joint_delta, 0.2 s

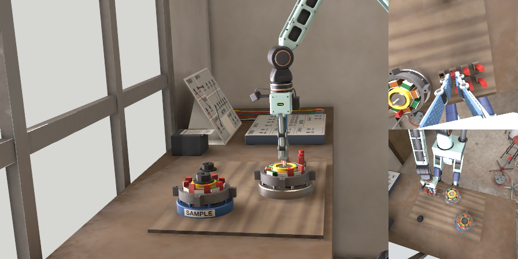R joints 10 32 15 120 -16 30 16, 444 19 77, 0 0 -100, 2 -100 0, 13. Torso joints 380. Base. Camera 272 1652 495, 26 -95 -20, -97 -25 -6

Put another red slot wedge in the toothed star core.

R508481509498510521491487 B500500500
